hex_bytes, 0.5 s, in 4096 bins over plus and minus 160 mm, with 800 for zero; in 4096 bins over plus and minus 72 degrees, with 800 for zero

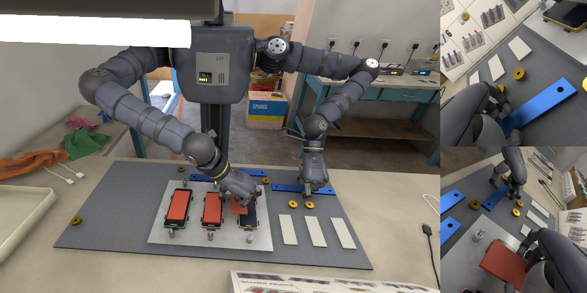R 62 479 382, 0 100 1, 100 0 -6, 26, tips 16 19 107, 16 75 107, 7 45 62, -10 42 56, -22 42 50. L 288 530 468, 0 100 0, 8 0 100, 13, tips 17 -27 106, 17 -66 107, 7 -45 63, -10 -43 56, -22 -42 51. Base. Camera 533, 1 60 80, 100 -2 0

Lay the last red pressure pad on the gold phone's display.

7799379207FE80080CE368008008008008008008008008008008008008008008007FD7FB7FD800800800FFF800800800800800800800800800800800800800800800800800800
